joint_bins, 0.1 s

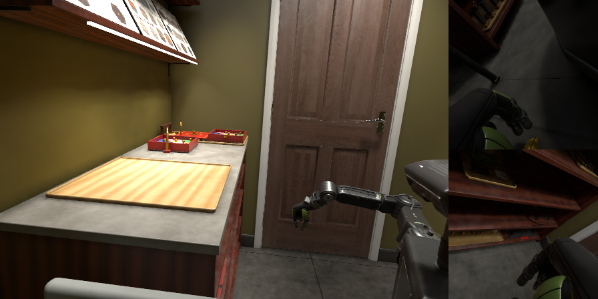R joints 105 92 -98 112 65 -72 49, 426 -496 610, 0 -1 -100, 89 -45 0, 7, tips 15 31 124, 15 63 126, 6 43 74, -10 41 66, -21 39 60. L joints 3 51 -93 62 80 33 -19, 136 350 65, 0 0 -100, -88 47 0, 30, tips 15 -24 124, 23 -69 125, 6 -69 125, -10 -40 66, -21 -39 60. Torso joints 9. Base. Camera 222 694 1196, 44 -87 -22, -89 -45 4

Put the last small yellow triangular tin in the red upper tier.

128 128 128 128 128 128 128 17 128 128 128 128 128 128 128 128 128 128 128 128 128 128 128 128 126 127 125 127 129 130 80 128 128 128 128 128 128 128 128 128 128 128 128 128 128 128 128 128 128 128
